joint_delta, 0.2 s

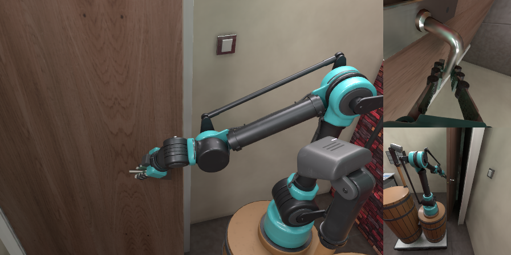R joints -80 -6 117 -32 62 11, 416 456 1012, 54 38 -75, -84 31 -44, 14. Camera -393 511 1842, 75 -22 -62, -27 -96 1

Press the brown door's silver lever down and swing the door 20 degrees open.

R501497498509494488486
